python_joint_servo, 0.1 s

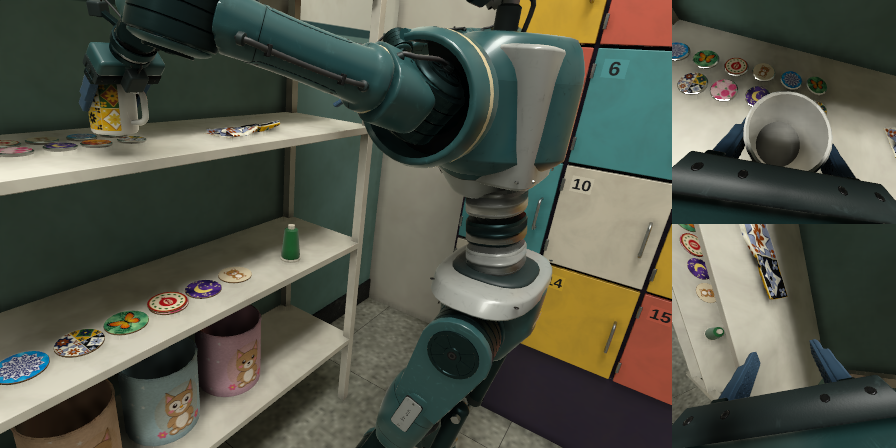R joints 133 59 -123 122 67 -47 -21, 530 -204 1213, 77 23 -60, 62 0 79, 70. L joints 127 64 -121 97 -99 52 37, 596 367 1195, 70 -1 -71, -1 -100 0, 78. Torso joints 479. Camera -219 771 1302, 54 -76 -36, -79 -60 7
right.servo_j([2.318, 1.035, -2.148, 2.127, 1.164, -0.813, -0.373])
right.gripper.move(0.070)
left.servo_j([2.210, 1.112, -2.117, 1.697, -1.735, 0.912, 0.649])
left.gripper.move(0.078)
torso.move(0.479)

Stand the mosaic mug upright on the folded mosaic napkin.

right.servo_j([2.318, 1.037, -2.148, 2.129, 1.164, -0.813, -0.373])
left.servo_j([2.215, 1.111, -2.112, 1.695, -1.730, 0.920, 0.645])
left.gripper.move(0.068)
